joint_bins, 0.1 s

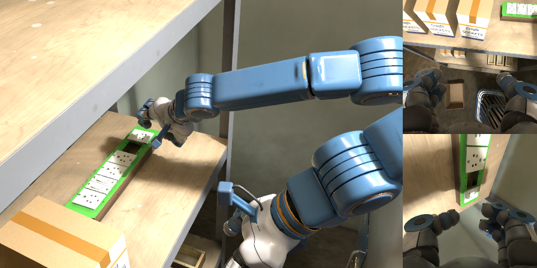R joints -53 80 -61 65 8 34 33, 683 14 117, 63 -31 -71, 76 4 65, 29, tips 0 -27 108, 15 25 109, -16 25 109. L joints -106 12 -134 132 12 14 57, 399 358 209, 56 10 -82, 17 -98 0, 84, tips 0 54 116, 15 -53 117, -15 -52 117. Torso joints 339. Camera 317 678 674, 29 -74 -61, -93 -36 0

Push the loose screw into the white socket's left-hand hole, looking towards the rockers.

112 130 120 138 136 134 126 66 128 128 128 128 128 128 128 128 128 130 128 131 128 126 128 130 188 128 128 128 128 128 128 128 128 128 128
